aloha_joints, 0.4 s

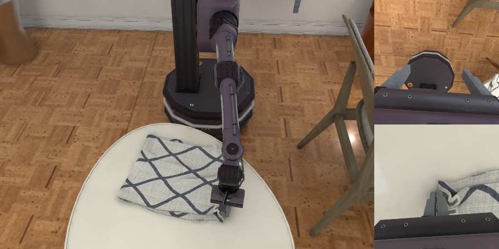R joints -35 97 -51 33 -10 58 2, 117 -873 373, -1 -9 -100, -99 10 0, 3. L joints 169 -1 -124 90 -49 78 -172, 372 -49 765, 0 0 -100, 0 -100 0, 110. Torso joints 216. Camera 86 -1522 1489, -10 69 -71, 99 11 -3
[2.943, -0.024, -2.160, 1.573, -0.848, 1.369, -3.005, 1.00, -0.603, 1.699, -0.885, 0.574, -0.178, 1.004, 0.028, 0.02, 0.216]

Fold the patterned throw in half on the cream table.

[2.943, -0.025, -2.161, 1.572, -0.848, 1.370, -3.006, 1.00, -0.474, 1.743, -0.978, 0.670, -0.223, 0.949, 0.007, 0.03, 0.216]
